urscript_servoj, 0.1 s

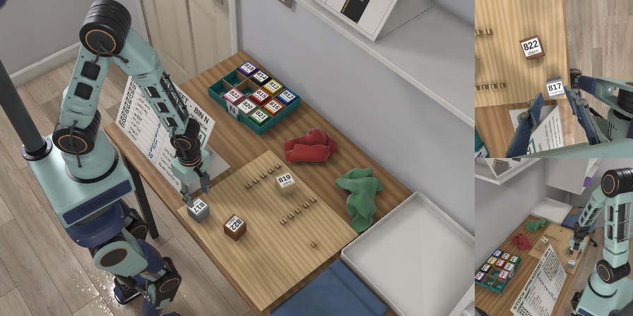R joints 36 20 -4 144 4 16 33, 248 -184 924, 0 -1 -100, -98 -22 0, 53. Torso joints 429. Base. Camera -92 -991 2251, 31 51 -80, 83 -56 -4
servoj([0.6344, 0.3463, -0.0689, 2.5167, 0.0785, 0.2740, 0.5750])
rq_move(156)
set_torso([0.429])
set_base([0.000, 0.000, 0.0000])

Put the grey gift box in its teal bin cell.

servoj([0.6372, 0.4048, -0.0634, 2.5261, 0.0908, 0.2140, 0.5794])
